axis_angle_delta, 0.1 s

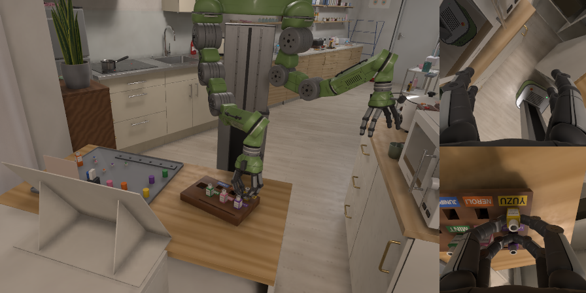R 601 -6 63, 16 -7 -98, 51 86 2, 16, tips 19 -14 147, 18 18 146, -18 5 143, -18 -5 143. L 390 510 253, 15 15 -98, 46 -89 -6, 126, tips 18 74 147, 18 -74 147, -18 -74 147, -18 74 147. Base. Camera 1491 -75 672, -90 -3 -43, -5 100 4

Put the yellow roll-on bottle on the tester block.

right position: 0.0 0.0 -0.1; gripper: 1.5; thumb: 0.0 -0.1 0.0; index: 0.0 0.0 0.0; middle: 0.0 0.0 0.0
left position: 0.0 0.0 0.0; rotation: -0.78 0.62 -0.04 0.1
base: 0.0 0.0 0.0
